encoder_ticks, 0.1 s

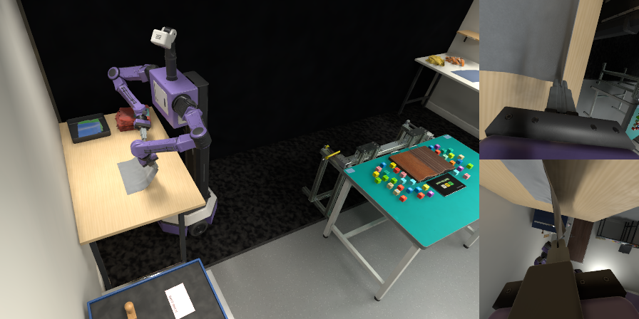R joints 74 53 57 143 -37 30 51, 276 34 964, 27 89 -37, -91 11 -40, 2. L joints 122 80 42 122 76 104 -91, 316 307 959, -42 -16 -89, -91 11 40, 2. Torso joints 810. Base. Camera 761 1651 2219, -47 -60 -65, -83 56 8
2895,2651,2694,3676,1632,2389,2628,2,3432,2953,2523,3437,2916,3233,1018,2,810,0,0,2048

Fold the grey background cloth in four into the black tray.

2830,2643,2686,3676,1544,2437,2593,0,3418,2960,2502,3446,2907,3237,1020,0,810,0,0,2048
